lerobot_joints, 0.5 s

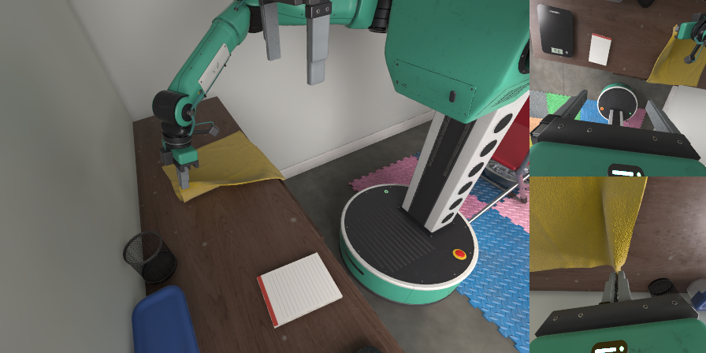R joints 103 15 -124 60 -70 56 25, 840 -132 889, 25 7 -97, -26 97 0, 3. L joints 130 25 -104 87 123 -96 59, 613 97 1214, 1 1 -100, 1 -100 -1, 110. Torso joints 589. Camera 782 423 1342, -22 -70 -68, -91 40 -12
{"right_j1.pos": 102.9, "right_j2.pos": 15.5, "right_j3.pos": -124.1, "right_j4.pos": 60.1, "right_j5.pos": -70.5, "right_j6.pos": 55.7, "right_j7.pos": 24.6, "right_grip.pos": 3, "left_j1.pos": 130.2, "left_j2.pos": 24.9, "left_j3.pos": -103.9, "left_j4.pos": 86.5, "left_j5.pos": 123.0, "left_j6.pos": -95.9, "left_j7.pos": 59.3, "left_grip.pos": 100, "t1.pos": 589.1}

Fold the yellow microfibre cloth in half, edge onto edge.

{"right_j1.pos": 103.7, "right_j2.pos": 25.2, "right_j3.pos": -123.2, "right_j4.pos": 60.9, "right_j5.pos": -72.2, "right_j6.pos": 53.6, "right_j7.pos": 18.5, "right_grip.pos": 1, "left_j1.pos": 130.2, "left_j2.pos": 24.8, "left_j3.pos": -104.0, "left_j4.pos": 86.5, "left_j5.pos": 123.0, "left_j6.pos": -96.0, "left_j7.pos": 59.2, "left_grip.pos": 100, "t1.pos": 589.1}
